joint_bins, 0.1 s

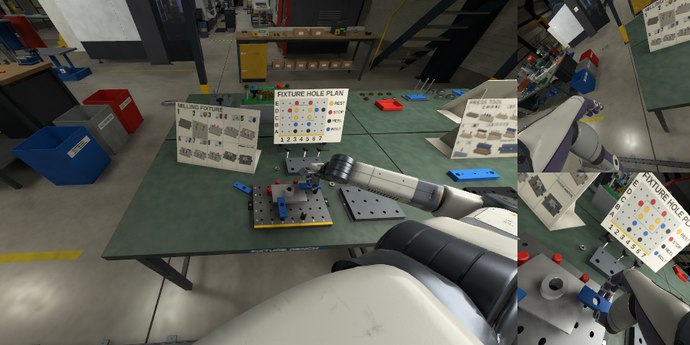R joints -29 70 11 124 32 -64 62, 423 -442 943, 0 0 -100, 91 -42 0, 22, tips 16 28 124, 23 65 125, 6 64 125, -10 43 56, -22 42 51. L joints -9 75 46 119 80 -94 18, 412 464 1216, 0 0 -100, -100 0 0, 96, tips 15 12 123, 21 -106 124, 4 -106 125, -13 -107 122, -28 -104 102. Torso joints 785. Base. Head -28 47. Camera 121 -37 1496, 61 -32 -73, -47 -88 0

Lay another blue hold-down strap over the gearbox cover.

122 126 134 127 131 135 123 19 128 128 128 128 128 128 128 128 128 128 128 128 128 128 128 128 128 128 128 128 128 128 255 128 128 128 128 128 128 128 128 128 128 128 128 128 128 128 128 128 128 128 128 128
